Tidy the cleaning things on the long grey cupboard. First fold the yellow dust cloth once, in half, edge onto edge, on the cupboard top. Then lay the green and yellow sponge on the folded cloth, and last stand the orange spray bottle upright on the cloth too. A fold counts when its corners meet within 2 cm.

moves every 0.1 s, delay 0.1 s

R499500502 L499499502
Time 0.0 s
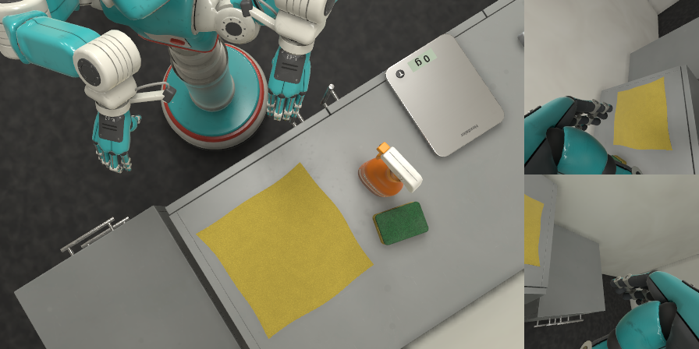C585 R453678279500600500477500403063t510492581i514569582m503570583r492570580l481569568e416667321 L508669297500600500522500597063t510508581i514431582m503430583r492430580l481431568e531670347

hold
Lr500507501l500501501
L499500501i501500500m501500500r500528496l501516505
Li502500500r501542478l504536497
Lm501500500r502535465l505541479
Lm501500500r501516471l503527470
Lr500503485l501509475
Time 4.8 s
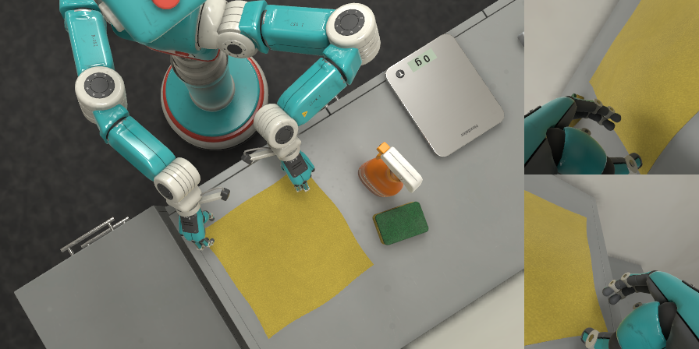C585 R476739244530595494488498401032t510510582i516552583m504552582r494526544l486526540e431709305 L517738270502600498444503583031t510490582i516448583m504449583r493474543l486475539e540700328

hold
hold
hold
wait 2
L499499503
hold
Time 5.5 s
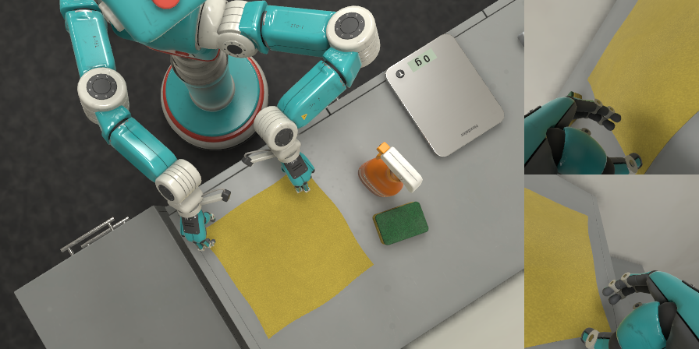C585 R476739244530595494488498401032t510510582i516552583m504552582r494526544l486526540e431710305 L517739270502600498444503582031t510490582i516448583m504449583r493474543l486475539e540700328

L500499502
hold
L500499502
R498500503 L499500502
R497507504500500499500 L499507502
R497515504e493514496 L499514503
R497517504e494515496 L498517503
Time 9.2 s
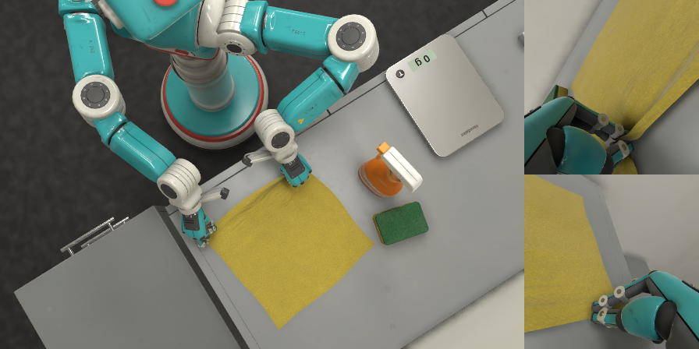C585 R475749245531595494488498401004t511527583i517531582m504551582r494526544l486526540e428716303 L516749271502600498444503582000t511479581i515472581m503476580r493474540l486474536e541704326

Rt506539471i490483489m499482494 Lr500500498
R500501501t508538467i489482487m499481493r500500498 L499500502r500499499l500499499
R499494503t509531470r500500498l500500498 L500493503r500499499
R498485504499500500500t509529471i492487490 L500485503
R498480504t509529472r500500498 L500480503m497509491r500499499l500499500
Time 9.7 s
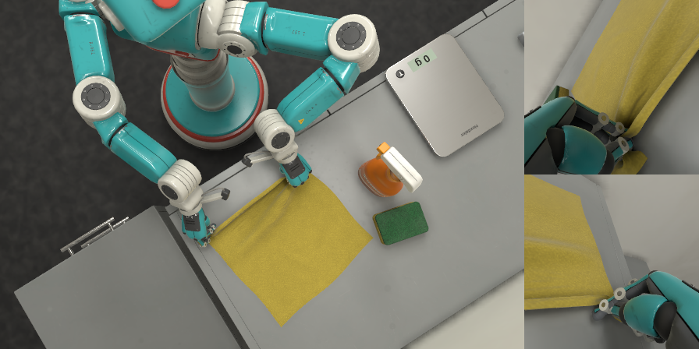C585 R475748245531595494488498401000t509540579i514525579m505548580r494526542l486526538e428716303 L516748271501600498444502583000t513477581i516471582m502480578r493473538l486474534e541704326

R498480504499500499500r500500498l501500498 L500481504m501500501
R498487504 L500487503t506472478m501498504
R498495503499500500500r500500498 Lm501498503
Lt506484487m500500499r500499500
Rt508527475i493489492m498484495r500501499l500501499 Lt503493496i493511491m499502497
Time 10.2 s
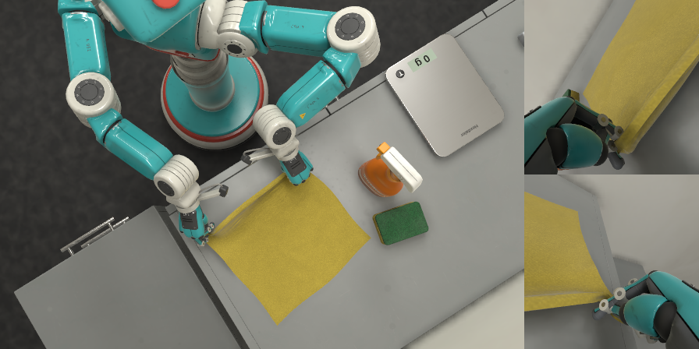C585 R475741245531595493488496401000t509540579i514525580m505548580r494526539l487526535e426712303 L516741271502600498443503582000t511455569i513476579m501485574r493472537l485473534e540701328

Rt506521485i495492495m498489498r500501499 Lt503495497
Rt504512493i497496498m499494500 Lt503494496m500501500
R498499503i497495497m501494499l500501499 Lt504492494
R497498504i496493496r499501499 Li494510492
Lt503494495m500501499
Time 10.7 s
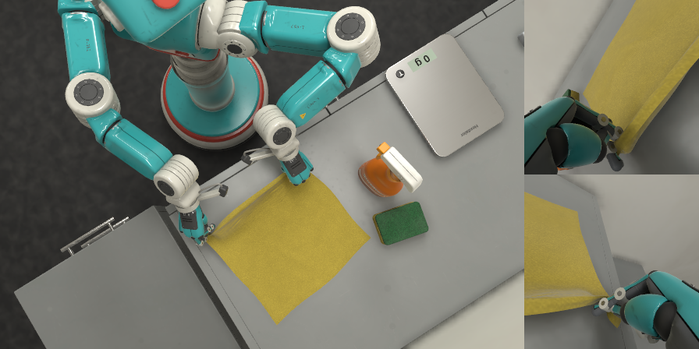C585 R475741245531595492488496401000t509541578i516528581m503547582r494527538l486527534e426712303 L516741271502600498444503582000t511454570i513477578m501487572r493471537l485473534e540701328

Lt503495496
R499500503r500501500 Lt502496497
hold
hold
R499488507499500500500 L501488505500501500500
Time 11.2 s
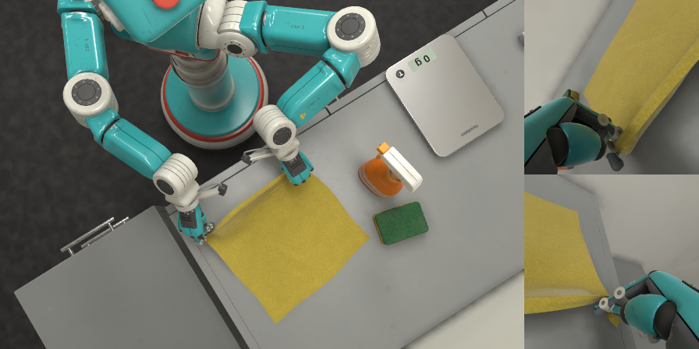C585 R475741246531595492488496401000t509541578i515528581m504547582r493528537l486528533e425711303 L516741271502600498444503582000t511453569i513476578m501487572r493471537l486473534e540701328

R499475512497500500500 L501475508500502500500
R499465517496500500500 L502465511500502500500
R499460520495499500500 L502459512500502500500
R500458521495499500500 L503457512500503501500
R500459520495499500500 L502458512
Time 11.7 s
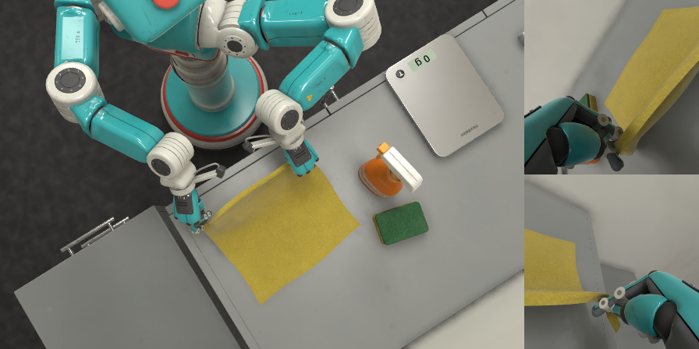C585 R475726253531594487489489401000t509541578i515528581m504547582r493528537l486528533e421703305 L517726275501600498446502584000t511453569i513477578m501487572r493471537l486473534e539696334

R500465516496499500500 L502465510500502500500
R499474512497499500500e500484508 L501474508
R499486508498499500500e500489506 L500485505500501500500
R499495504
hold
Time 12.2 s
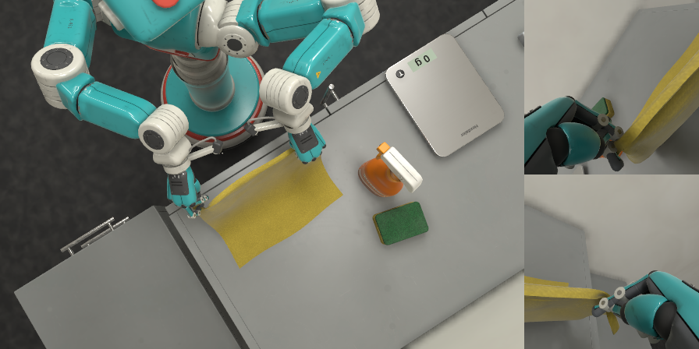C585 R475712259531593482491484402000t509542578i515528581m504547582r493528537l486528533e420694309 L518712279500600498449502586000t511453569i513477578m501487572r493471537l486473534e537692338

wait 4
R499500501
hold
hold
hold
R501511498497497499500 L501511503500499499500
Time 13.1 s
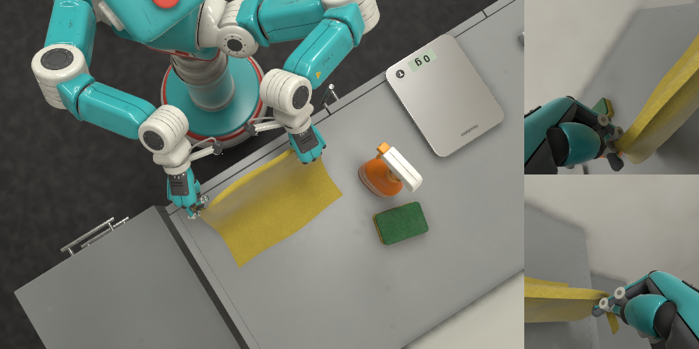C585 R475712258531593482491484402000t509542578i515528581m504547582r493528537l486528533e420694309 L518712278500600498449502586000t511453569i513477578m501487572r493471537l486473534e537692338

R503524493493494499500 L504524503499499499500
R507533487491491499500 L507533500498498498500
R510536482489490498500e502530487 L509536494497498498500
R513535479489490498500e508534488 L513536486497498498500
R515532478490490499500e515537490 L515532481497498498500
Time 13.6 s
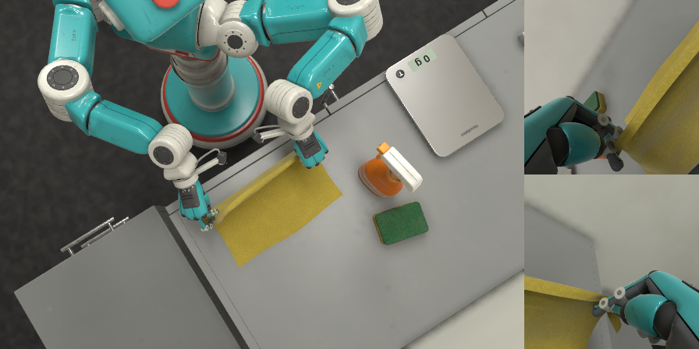C585 R479727251536589473504470405000t509541578i515528581m504547582r493528537l486528533e418702305 L522727276503600495446506584000t511452569i513476578m501487572r493471537l486473534e541699339

R514527481492492499500t504513491i495492495m500493497e515533493 L514527482498498499500
R510523486493494499500t504511493i496493496m500494498e515526498 L511524486499498499500
R507520489495495499500 L509522489
R506519491496496499500 L507521491499499499500
R505518493496497499500 L506519492
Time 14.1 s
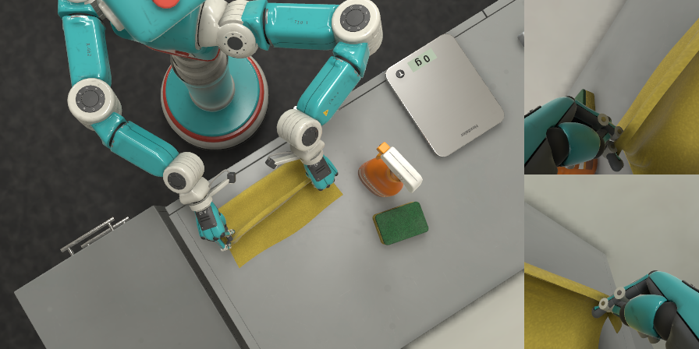C585 R485739242540585467515459410000t509542578i515527580m503547582r493528537l486528533e425717303 L528740268505600493444508582000t511452569i513476578m501487572r493471537l486473534e543704333

R504516494497498500500 L506517494499499499500
R502509497498499500500 L503510497
L501503500499500500500
hold
hold
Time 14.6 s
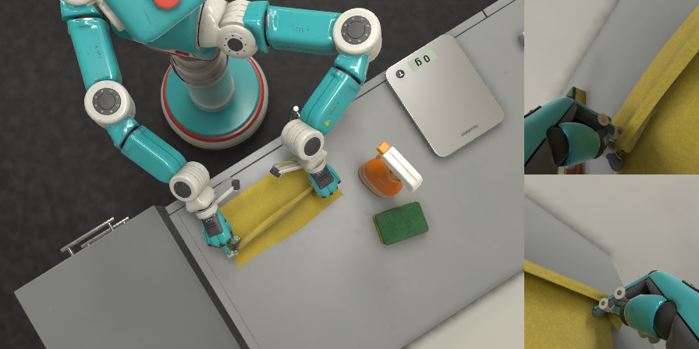C585 R488746238542584465518455413000t509542578i515527581m503547582r493528537l486528533e430722303 L531747265506599492443510582000t511452569i513476578m501487572r493471537l486473534e543707330

R498500503
hold
Rt503507496i498496498l500500501 L499499502t501499500i496508494m501497502
Rt502492502i501505501m501498499r500499503l501499501 L498499503t499513508i501497501m503484509r500500501l500500501
R499498503t501475505i503518503m501503501r500498504l500499503 L497499505t498531513i504481505m504467512r500501503l501501504
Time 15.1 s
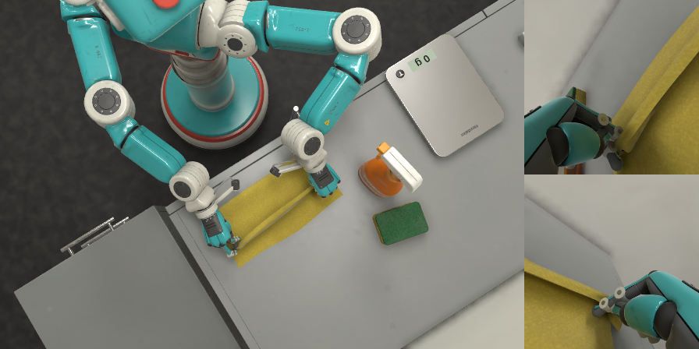C585 R488746238542584465517455413000t508541578i514529581m503547582r493528537l486528534e430722303 L531747265506599492443510582000t511453569i513476579m501486572r493471537l486473534e543706331

Rt502471504i502522502m501505501r500499503l500499505 L497499506t497534512i503476503m504464510r500501504l501502505
R498498503t502470502i501520501l500499504 L497498506t497535511i502476502m501467506
R498498503t501485500i499511499r500500501 L497498505t498533509m500477503
Rr500500501l500500501 L496499505i499489501m500493500r500500501l500500501
R499498503r500500501l500500501 L496499506t501506500i499497500r500500501
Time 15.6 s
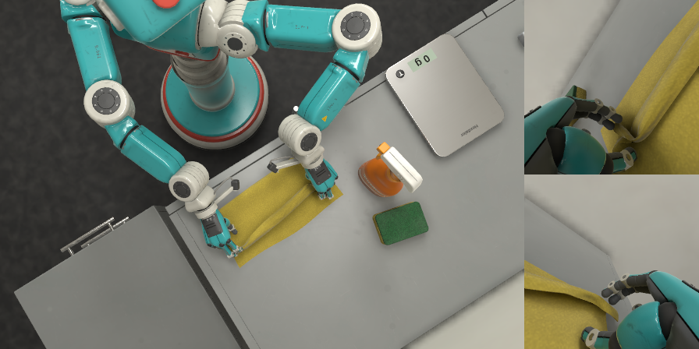C585 R488745238542584465517455413031t510510582i516551583m504552583r493527541l486526539e430721303 L529747267506599492443510582029t509487582i517449583m504447582r494472541l486475539e543705332

Rr500500501 L497499506i499500500r500500501
Rr500500501 L498499505
R498499503r500500501 L498499503
Rt500501500r500500501
hold
hold
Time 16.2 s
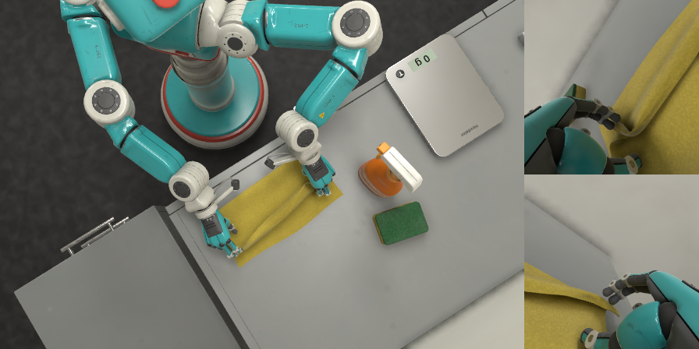C585 R488745238542584465517455413032t510509582i516552582m504552583r493527543l486526539e430721303 L528747268506599492443510582032t510490582i516448583m505448583r494472542l486474539e543704333

hold
hold
R498499504
hold
R499499504
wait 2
R498499503
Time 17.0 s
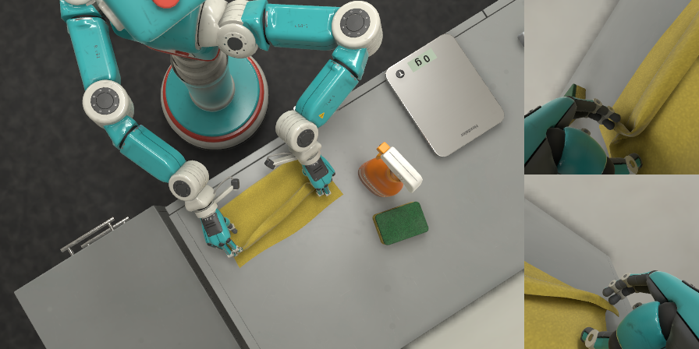C585 R488745239542584465517455412032t510510582i516552582m504552583r493527543l486526539e430721303 L528747268506599492443510582032t510490582i516448583m505448583r494472542l486474539e543704333

R498497503 L500499501499500499500
R498492504 L501499500497500497500
R498488504 L502499499494500496500
R497484504 L502498498491500494500
R497482504 L502498498491500494500r500501501
R498484504 L502498498493500495500
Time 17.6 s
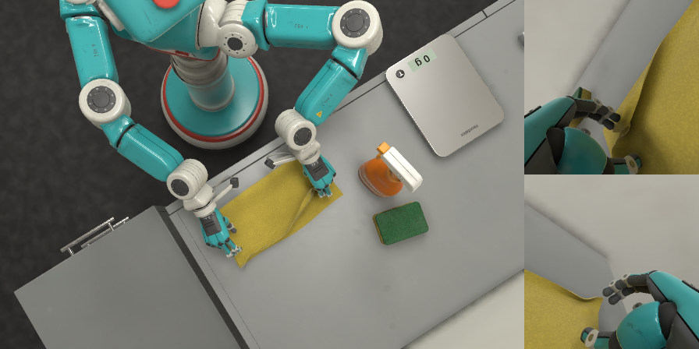C585 R488741239542584465517455413032t510510582i516552582m504552583r493527543l486526539e429718303 L529746267510598486444518581032t510490582i516448583m505448583r494472542l486474539e543704333

R498489504 L501498499495500496500
L500499500497500498500
hold
hold
L507499496
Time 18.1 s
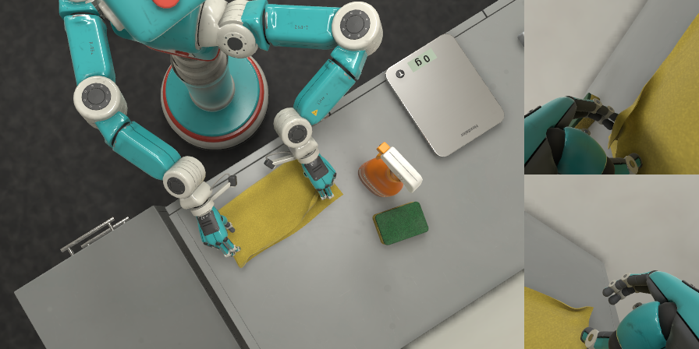C585 R487736239542584465517455412032t510510582i516552582m504552583r493527543l486526539e428716303 L530746266517596476445529579032t510490582i516448583m505448583r494473543l486474539e543705333

L513499491
L516500488
L517499487
L517499487
L517498487
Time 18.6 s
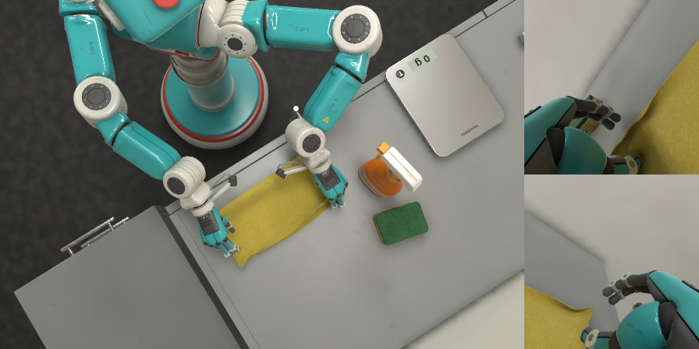C585 R487736239542584465517455413032t510510582i516552582m504552583r493527543l486526539e428716303 L536746261517596476445529579032t510490582i516448583m505448583r494473543l486474539e543706331

L515495489
L509491493
L497486504
L484482516
L475483524
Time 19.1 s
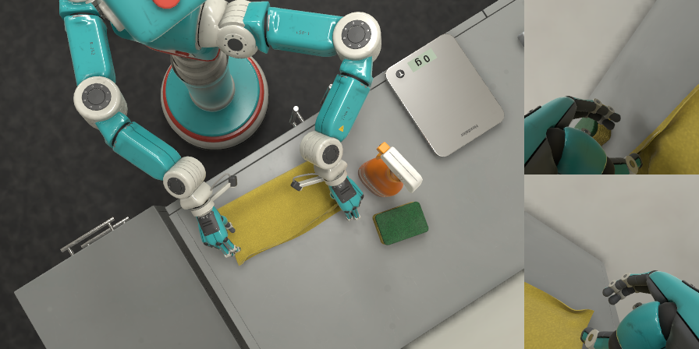C585 R487736239542584465517455413032t510510582i516552582m504552583r493527543l486526539e428716303 L543744255516596476445529579032t510490582i516448583m505448583r494473543l486474539e543707330

L472488526
L476493522
L482495517
L490497510
hold
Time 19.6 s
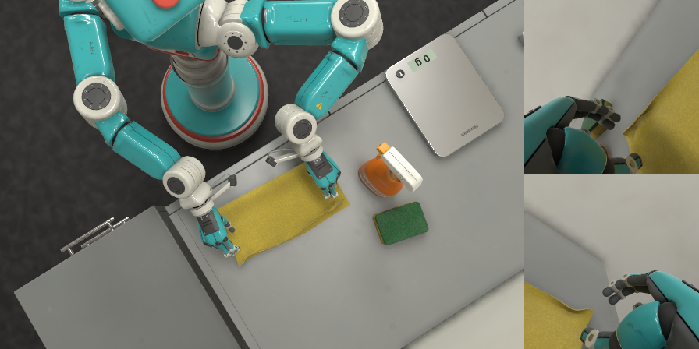C585 R487736239542584465517455413032t510510582i516552582m504552583r493527543l486526539e428716303 L531737266517596476446529579032t510490582i516448583m505448583r494473543l486474539e542702336

L499499502
hold
L500500501t500495500i500505500m500505500
L504501497502498502500
L510503493505496504500i500505500m500505500
L516505489508494506500t500496500i500504500m500504500
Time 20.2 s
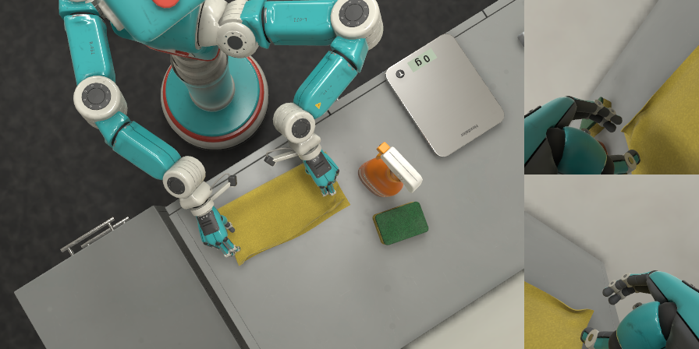C585 R487736240542584465517455413032t510510582i516552582m504552583r493527543l486526539e428716303 L531738266515596478443526578024t510486582i516452583m505452583r494473543l486474539e542702335

L520506486509494507500t500495499m500502499
R499499503 L520506486509494507500t500498500m500502500
L518506488508494507500t500495499i500503499m500503499
L512509493506495505500t500502501i500501500m500499501
L507512498504497503500t500501500i500499500m500500501
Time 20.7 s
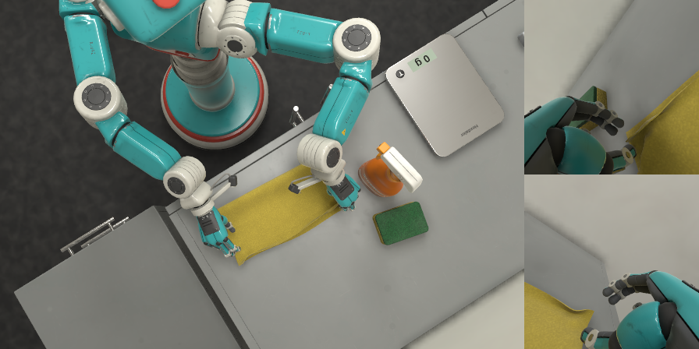C585 R487736239542584465517455413032t510510582i516552582m504552583r493527543l486526539e428716303 L539741259505600494434508574017t510482582i516456583m504456582r494473543l486474539e543710327

L503513501m500499501
L500512502
L499507502
L499502502
hold
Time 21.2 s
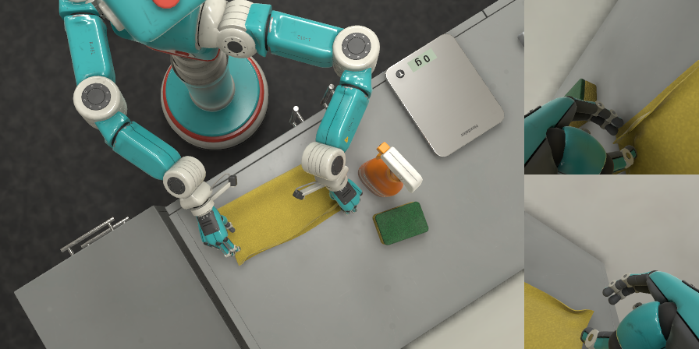C585 R487736240542584465517455413032t510510582i516552582m504552583r493527543l486526539e428716303 L541747258503600498432504573018t510483582i516455583m505455583r494473543l486474539e543713325

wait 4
L499500504
hold
hold
hold
L500498502t500498500i500503500m500504499
L500497502t500496500i500504500m500506499
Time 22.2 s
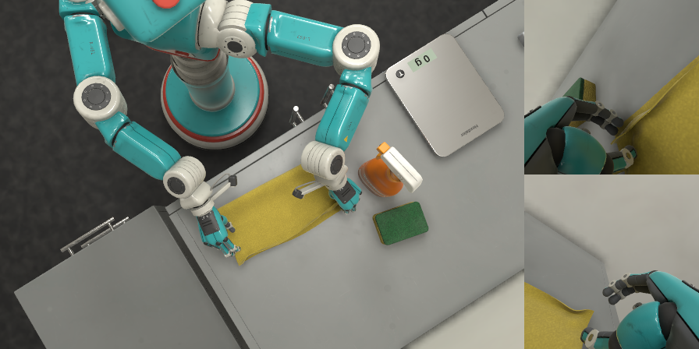C585 R487736239542584465517455413032t510510582i516552582m504552583r493527543l486526539e428716303 L541747259503600498432504573018t510483582i516455583m505455583r494473543l486474539e543712325

L500497501i500504500
Lt500497500i500505500m500505500
L500500502t500497500i500505500m500504500
L500501502i500505500m500504500
Lt500497500i500505500m500505500
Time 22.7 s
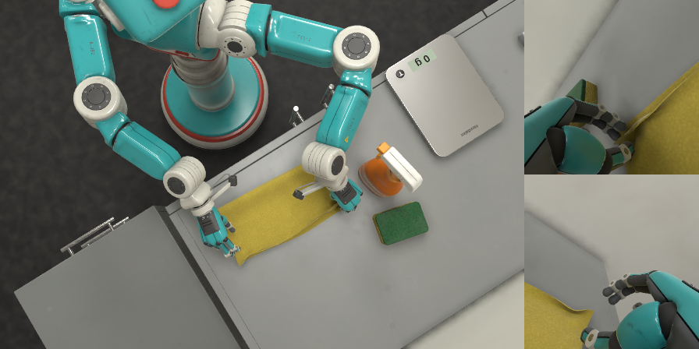C585 R487736239542584465517455413032t510510582i516552582m504552583r493527543l486526539e428716303 L541747258503600498432504573007t510479582i516461583m505462582r494473543l486474539e543713325

Lt500497500i500505500m500504500
Lt500497500i500505499m500505500
Lt500497500i500506498m500505500
Lt500496500m499505500
Lt500495500
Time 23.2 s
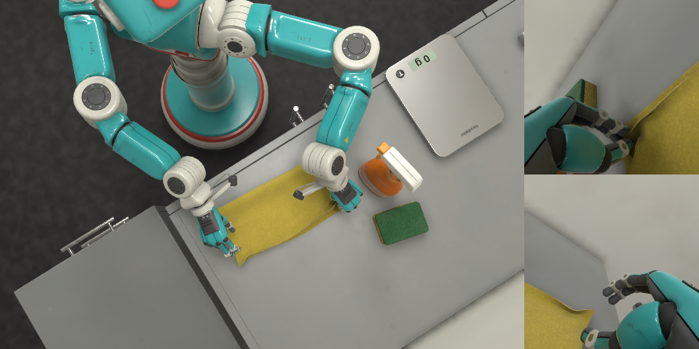C585 R487736239542584465517455413032t510510582i516552582m504552583r493527543l486526539e428716303 L541747258503600498432504573000t510477582i516468582m505468583r494473543l486474539e543713325

L502497501t500493500
L504494500t500492499
L506494499t500491498
L507495498i499501500m500503498
L507498497t500488496i498501499m499506496l500500499
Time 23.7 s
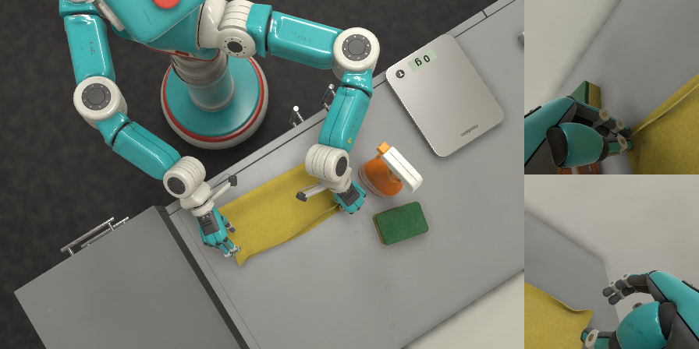C585 R487736239542584465517455413032t510510582i516552582m504552583r493527543l486526539e428716303 L543745257503600498432504573000t511475584i517469582m504469584r494473543l486474539e543714324

L506501498t501483493i497505498m498510494r500500498l500500498
L504502500t501480492i496508497m498511494
Lm499509495
Lr500500498l501500498
Lt501482492
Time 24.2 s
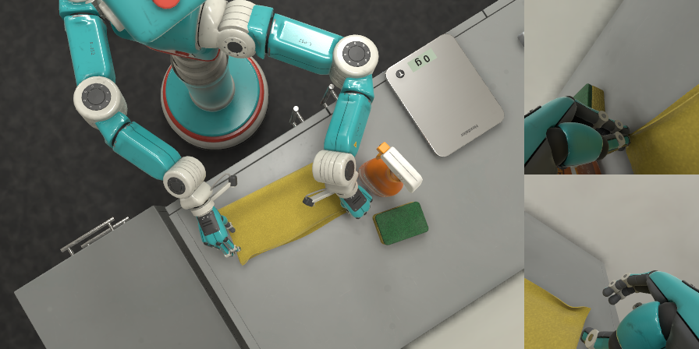C585 R487736239542584465517455413032t510510582i516552582m504552583r493527543l486526539e428716303 L546745255503600498432503573000t511471583i515465583m504472583r494473542l486474538e543718322

Lt501481492i498512495r500500498
Lr500500498l500500498
L501501503
L503504502r500500498
L503504501l500499499
L501502502r500499499
hold
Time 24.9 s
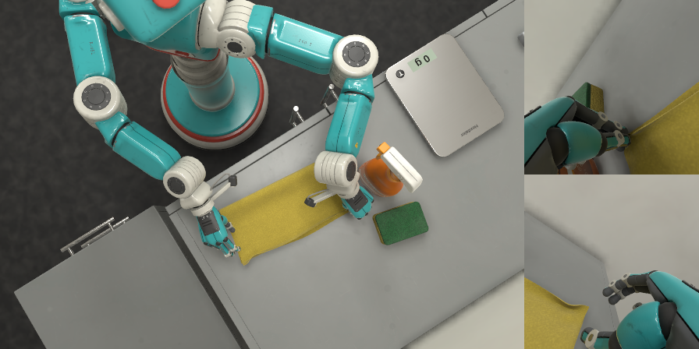C585 R487736239542584465517455413032t510510582i516552582m504552583r493527543l486526539e428716303 L547747255503600498432504573000t511471583i514465583m504473583r494474538l486474534e543718322

Ll500499500
hold
Lt501483493i499511496m499505496
Lt500495497i501503498m500496499r500500501l501501501
Lt499508499i502492500m501486500r500501504l500501504
Lt499513499i501489499m501483501l500501505
Lt498515499i500487498m500481501
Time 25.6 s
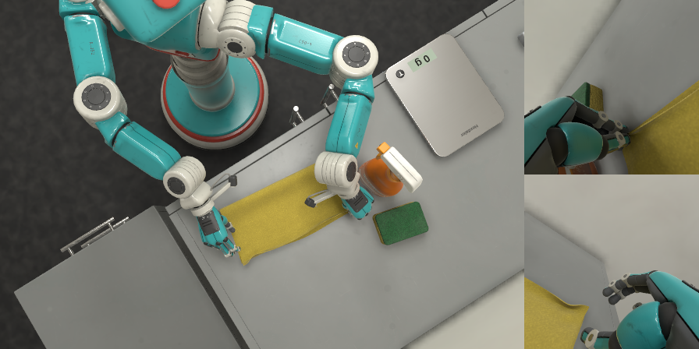C585 R487736239542584465517455413032t510510582i516552582m504552583r493527543l486526539e428716303 L547747254503600498432504573000t511471582i515464584m504470581r494473539l486474535e543718322

Lt499510500i500492499m500489500
Lt500504500i500498500m500497500r500500501
Lr500500501
L501499501498501499500t500499500r500500501
L504499498496504497500r500500502
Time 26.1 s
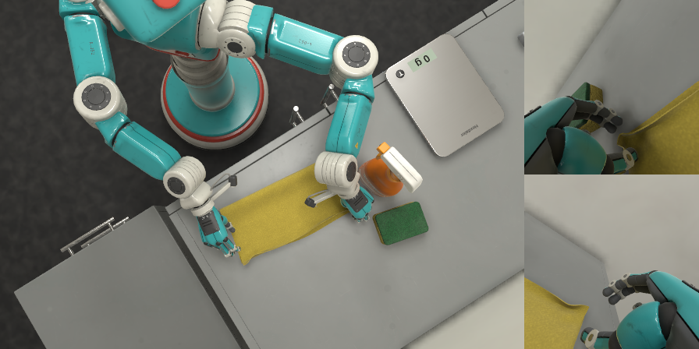C585 R487736239542584465517455413032t510510582i516552582m504552583r493527543l486526539e428716303 L547747254503600498432504573022t510485582i516453583m505453583r494474542l486474539e543718322

L508498496494506495500
L510497495493507494500
L505490499494506494500
L495480506496505496500
L483476514497505498500
